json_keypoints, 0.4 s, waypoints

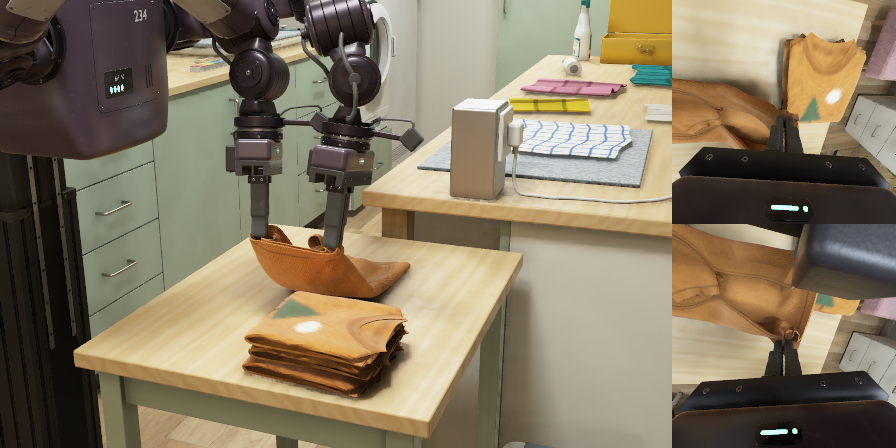R 403 -104 132, 7 -22 -97, 28 -93 23, 3. L 514 -108 132, -7 -22 -97, -1 -98 22, 2. Base. Camera 914 -1089 494, -36 88 -31, 93 37 -1
{"right": {"points": [395.0, -77.9, 249.4, 399.8, -93.1, 129.9, 406.4, -114.5, 135.1]}, "left": {"points": [522.3, -81.5, 248.7, 513.5, -118.5, 134.3, 513.6, -96.7, 129.4]}, "base": [0.0, 0.0, 0.000]}

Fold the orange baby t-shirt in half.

{"right": {"points": [396.0, -56.4, 259.7, 401.3, -71.4, 140.3, 406.7, -90.2, 144.6]}, "left": {"points": [523.7, -60.0, 258.9, 514.3, -94.2, 143.9, 514.4, -74.6, 139.8]}, "base": [-0.7, 0.6, 0.000]}
